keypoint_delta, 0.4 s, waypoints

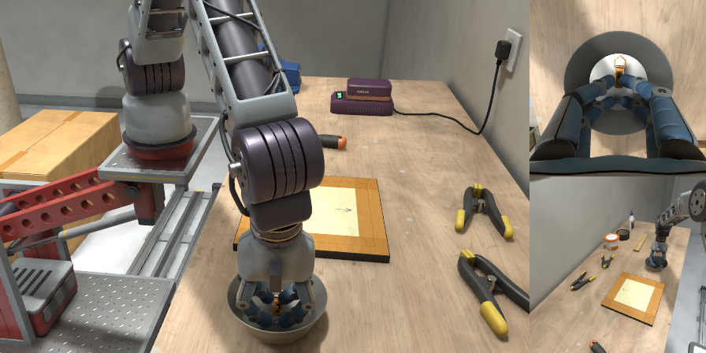R 14 454 457, 1 98 19, 100 0 -4, 5, tips 18 -10 146, 18 10 146, -18 11 146, -18 -11 146. Camera 478, 0 48 88, 100 0 0

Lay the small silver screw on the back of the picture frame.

R500500500504501501495500502t500503500i500496500m500497500r500503500
